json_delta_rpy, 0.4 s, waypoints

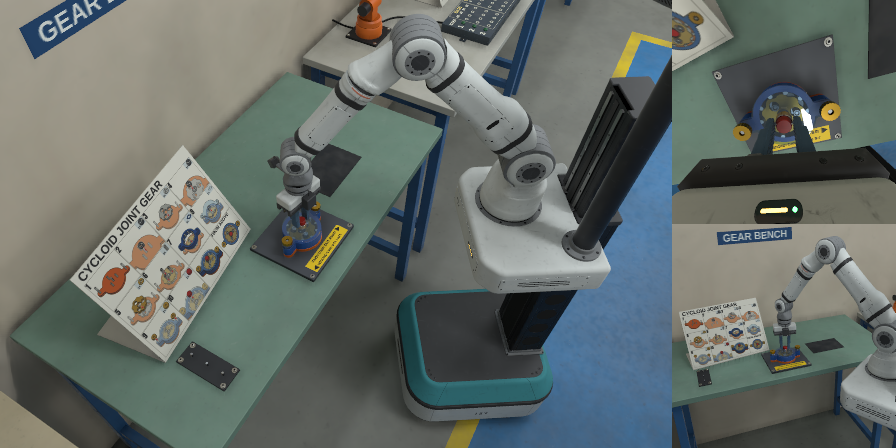R 586 -17 86, 0 0 -100, -69 -72 0, 26. Base. Camera 543 897 1199, -3 -62 -78, -100 6 0

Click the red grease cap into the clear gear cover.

{"arm": {"position": {"x": -0.5, "y": 0.1, "z": 8.4}, "grip": 0.32}}
